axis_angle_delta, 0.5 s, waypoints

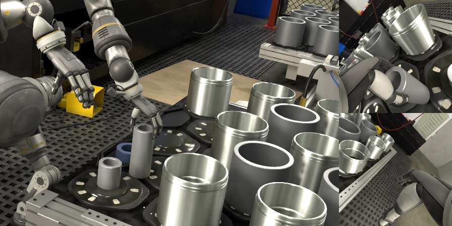R 519 -161 381, 0 0 -100, 100 0 0, 81, tips 13 -10 103, 18 89 104, 3 89 105, -11 90 102, -24 88 86. L 520 236 146, 0 0 -100, -100 -9 0, 57, tips 14 -6 105, 18 -75 105, 3 -76 105, -11 -71 102, -23 -73 92. Camera 1155 -1104 833, -35 85 -38, 90 43 13

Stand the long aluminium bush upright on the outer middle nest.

right position: 0.0 0.0 0.1
left position: 0.9 1.1 2.5; rotation: -0.11 0.99 0.10 0.8; gripper: 4.2; thumb: 0.2 -4.6 -1.5; index: -0.1 2.9 -0.4; middle: 0.1 1.5 -0.2; ring: 0.1 0.8 -0.1; little: 0.0 0.3 0.0
